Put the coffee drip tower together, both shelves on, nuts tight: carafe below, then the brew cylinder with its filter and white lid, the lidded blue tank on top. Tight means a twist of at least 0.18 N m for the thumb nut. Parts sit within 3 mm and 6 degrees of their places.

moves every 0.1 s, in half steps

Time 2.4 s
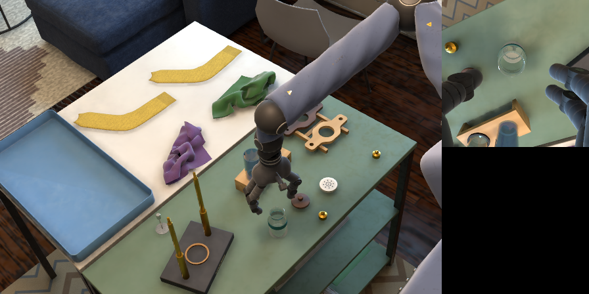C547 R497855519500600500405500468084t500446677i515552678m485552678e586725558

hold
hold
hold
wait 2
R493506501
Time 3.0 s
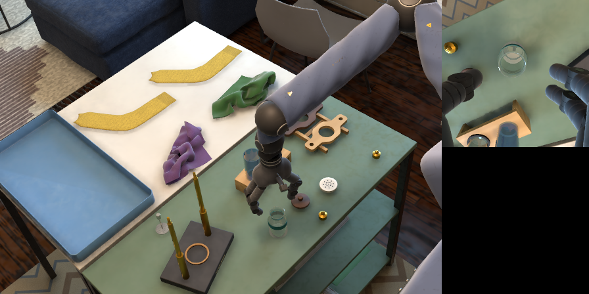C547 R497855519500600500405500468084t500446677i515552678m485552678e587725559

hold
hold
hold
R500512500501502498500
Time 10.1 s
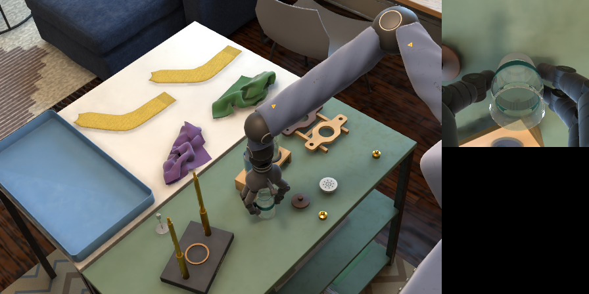C547 R491882537500600500405500469048t500465676i515535678m485536678e580744562

hold
hold
R498486499
R498468499
R497448501
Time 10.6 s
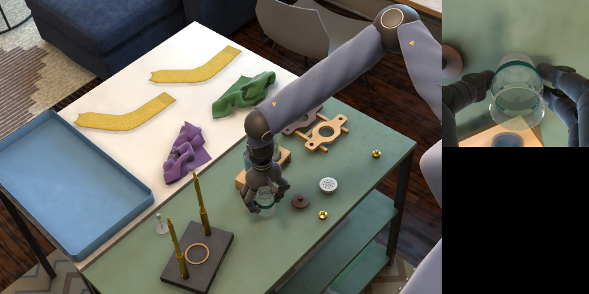C547 R491879537500600500405500469048t500464676i515534678m485536678e581742562

R497434501e524444494
R497422503e525434491
R492414503e526432489
R487412499e522436487
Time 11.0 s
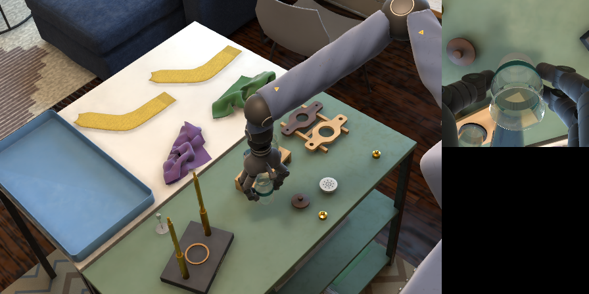C547 R491862537500600501405500469048t500464676i515534678m485536678e585731560

R486414492e517438485
R484416485e514438482
R481414482498500499500e513438479
R482414480e512438477
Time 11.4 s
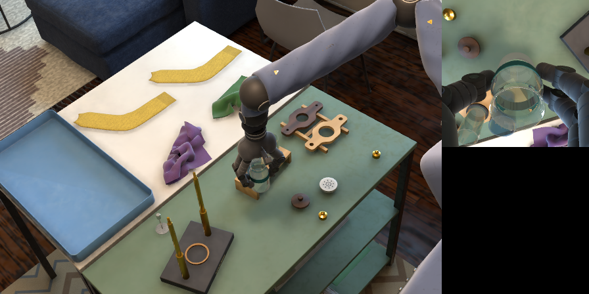C547 R488842535500600500405500469048t500464676i515534678m485536678e586719556

R480412481e508438475
R480412481e507440473
R478412478e507440473
R478414478e504436467
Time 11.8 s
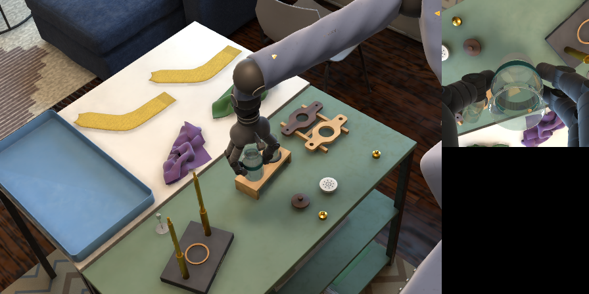C547 R485823530500600500405500469048t500464676i515534678m485536678e586708550

R476416480e503414449
R470420477e498416445
R464422473e491434451
R451432467e478452457
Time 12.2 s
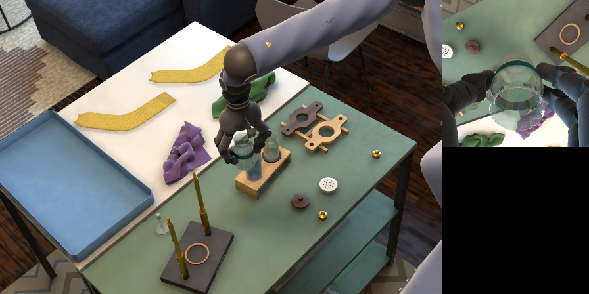C547 R479804524500600500405500469048t500464676i515534678m485536678e583693540

R439446463e465464454
R428462460e452474453
R423476456e447466440
R420488453e445460433
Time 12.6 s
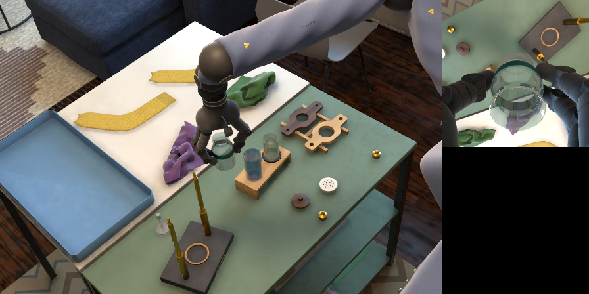C547 R465794516500600500405500469048t500464676i515534678m485536678e570688529

R421496451e442476440
R421502451e442494451
R422506454e442502455
R420512453e441506455
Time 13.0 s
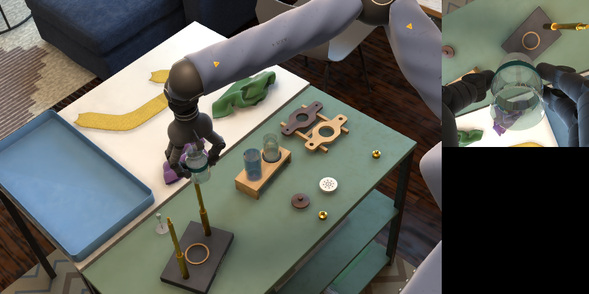C547 R448794505501600500405501469048t500464676i515534678m485536678e555687517

R423522454e442512457
R443536464
R467548480
R485544494
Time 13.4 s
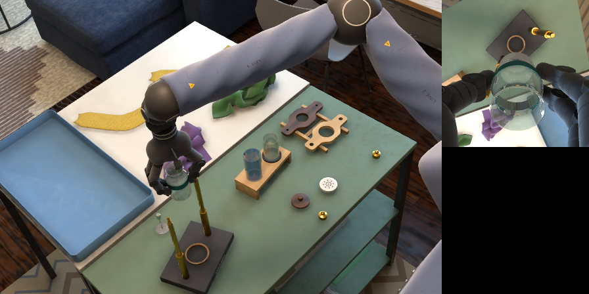C547 R436800497501600500405501469048t500464676i515534678m485536678e543693511

R497536501
R501520503
R499508502
hold
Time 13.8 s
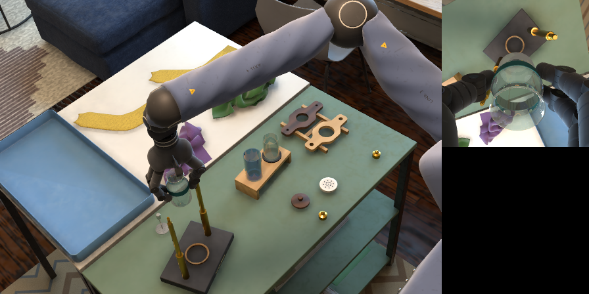C547 R436805497500600500405500469048t500464676i515534678m485536678e542695513

hold
hold
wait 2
R499504504
hold
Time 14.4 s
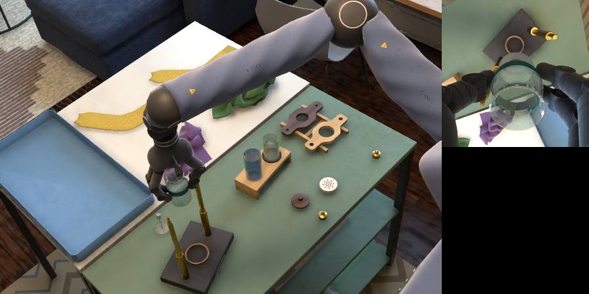C547 R436805497500600500405500469048t500464676i515534678m485536678e542695513

hold
hold
R497516501
R499530504
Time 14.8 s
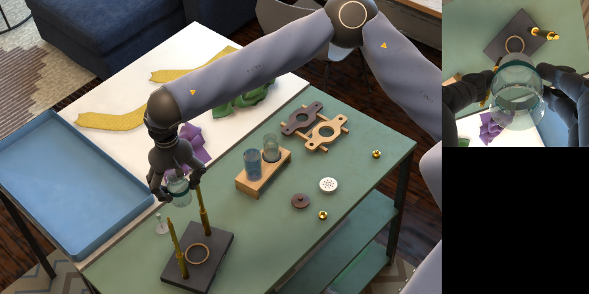C547 R436807497500600500405500469048t500464676i515534678m485536678e542696513

R498546506e501508507
R498556506
R498566506
R497570507502500501500
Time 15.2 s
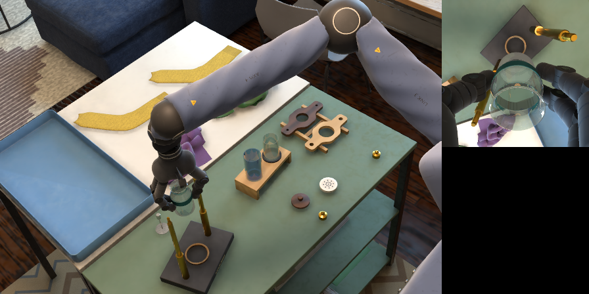C547 R436819498500600500405500469048t500464676i515534678m485536678e540702516

R498574506
R499574502e492526514
R497576501e492524510
R496576499
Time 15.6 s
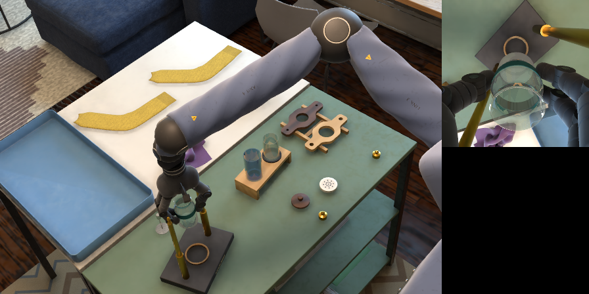C547 R436835498500600501405500469048t500464676i515534678m485536678e537710519

R497574501
R499574504
R499574504e492530510
R499574502e491528507
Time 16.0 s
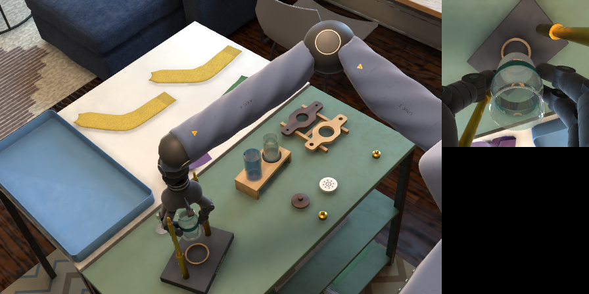C547 R436850499500600501405500469048t500464676i515534678m485536678e533720522

R500574500e491530507
R498572499
R498564499
R498554499
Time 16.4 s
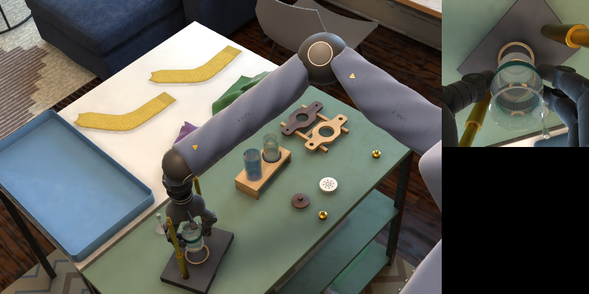C547 R436864498500600500405500469048t500464676i515534678m485536678e530729523

R497542501
R497530501
R499516502
hold
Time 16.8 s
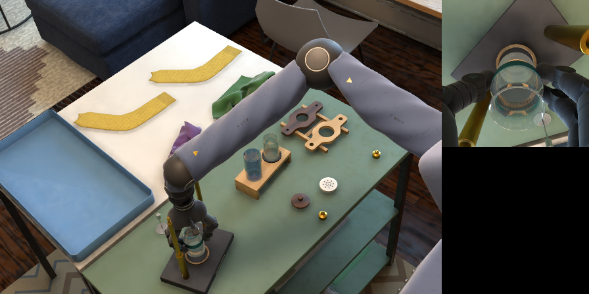C547 R437869498500600501405500469048t500464676i515534678m485536678e529734524

hold
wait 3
R497506501
R497512501
R496516500
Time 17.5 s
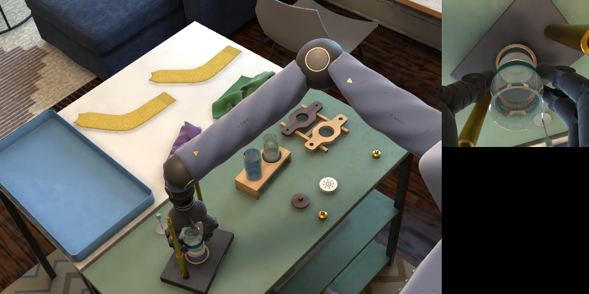C547 R437870498500600501405500469048t500464676i515534678m485536678e529734524

R496516499
R498514499
R499514502e501492498
R499514502e500488496
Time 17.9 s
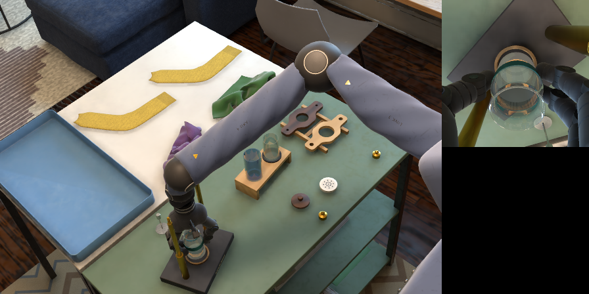C547 R436873498500600501405500469048t500464676i515534678m485536678e528736524

R497514501e501494498
R497514501
R499514502
R499512502
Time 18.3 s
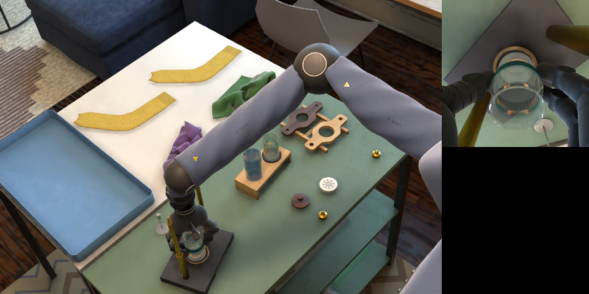C547 R436875498500600501405500469048t500464676i515534678m485536678e528737524

R499512502
R497510501
R497508501
R497508501
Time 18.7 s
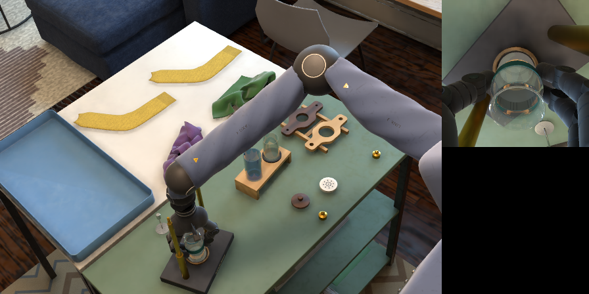C547 R436876498500600501405500469048t500464676i515534678m485535678e528738524

R499508502
R497502501
hold
R497504501
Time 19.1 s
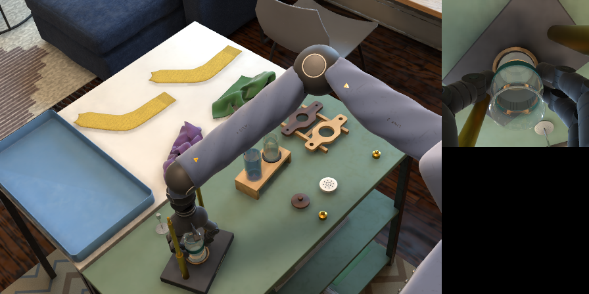C547 R436876498500600501405500469048t500464676i515534678m485535678e528738524

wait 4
R499504502
R501506503
hold
hold
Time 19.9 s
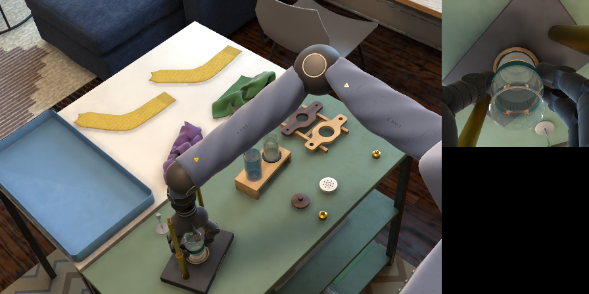C547 R437876498500600501405500469048t500465676i515534678m485536678e528738524

hold
hold
R499508502
hold
R497502501
R499504502
R499504502
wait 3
Rt500510498i500492498m500491498
Rt500503499i500497499m500497499
Rt500499500i500501500m500501500
Rt500498500i500502500m500502500
Rt500497500i500503500m500503500
Rt500496500i500504500m500504500
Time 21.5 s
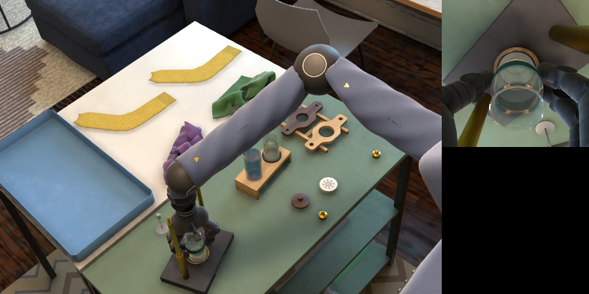C547 R437876498500600501405500469053t500462676i515537678m485538678e528738524

Rt500489500i500511500m500511500
Rm500509500
hold
Rm500502500
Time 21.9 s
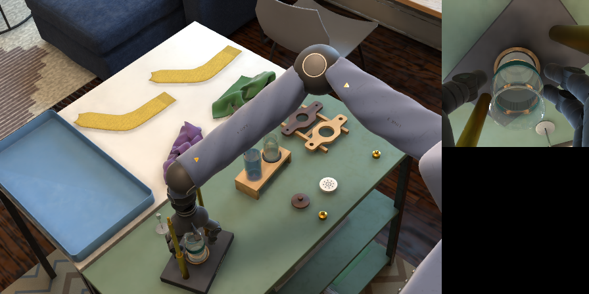C547 R437876498500600501405500469072t500452676i515546678m485547678e528738524

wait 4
R498504499
hold
hold
hold
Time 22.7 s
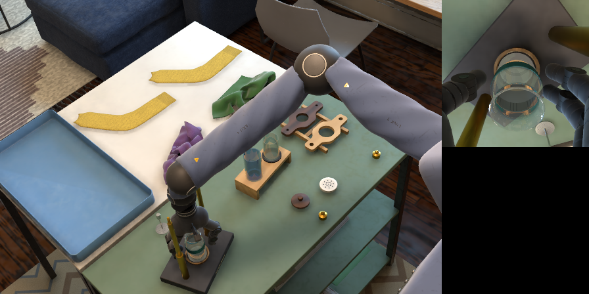C547 R437876498500600501405500469074t500451676i515547678m485547678e528738524

R497488501
R497470503
R497452503
R497440501
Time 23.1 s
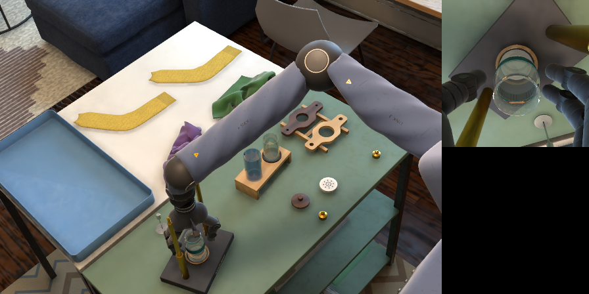C547 R437870498500600501405500469074t500451676i515547678m485547678e530734524

R497424501e520434493
R499414502499500497500e520426487
R499410502e524428488
R497412501e526432489
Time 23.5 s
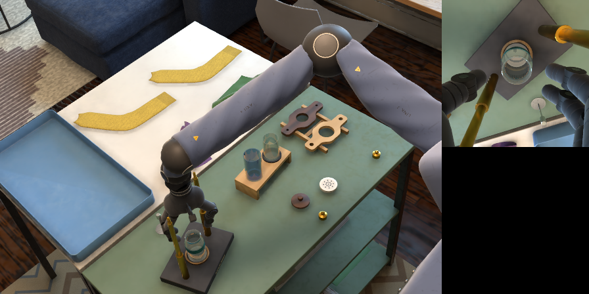C547 R437851498500600501405500469074t500451676i515547678m485547678e533722523

R497414503e525434486
R497414503e524436484
R495412502e524438484
R497412503e525436482
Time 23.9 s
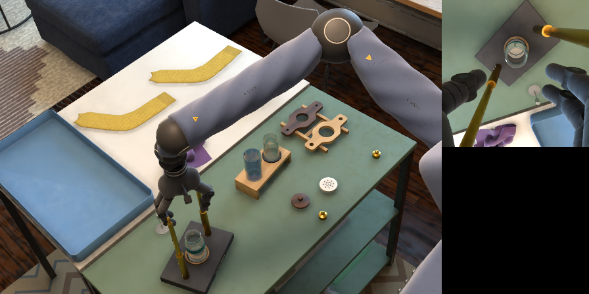C547 R437831499500600500405500469074t500451676i515547678m485547678e538710520

R497412501e524436477
R496414499e523438475
R496426499e520446476
R494440500e517456479
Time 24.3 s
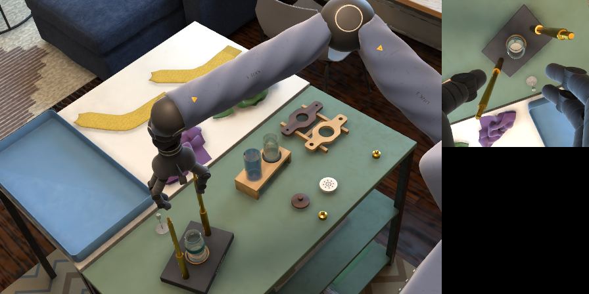C547 R437812498500600500405500469074t500451676i515547678m485547678e541699515

R496456500e514466482
R497470501e514470486
R497488501
hold
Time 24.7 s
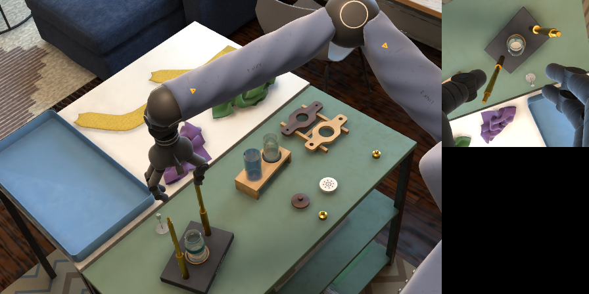C547 R437804498500600500405500469074t500451676i515547678m485547678e542695513

hold
R509498510500496500500t500504500i500496500m500496500
R524492520500494500500t500512500i500488500m500488500
R544484530498490499500t500512500m500488500
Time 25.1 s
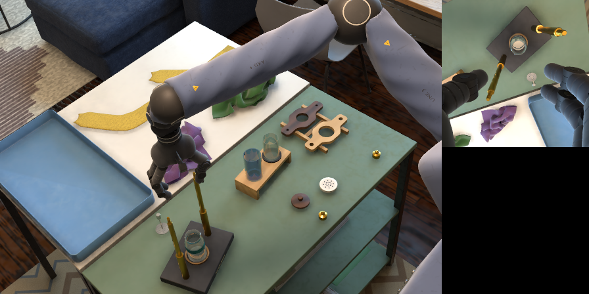C547 R439804500500600501406500467066t500455676i515544678m485544678e545694514

R557482540498484499500t500512500i500488500m500488500
R566490555500478500500e578462536
R571500565500472500500i500497499m500497499e583464535
R571506569498468499500t500502500i500498500m500497500e584468533
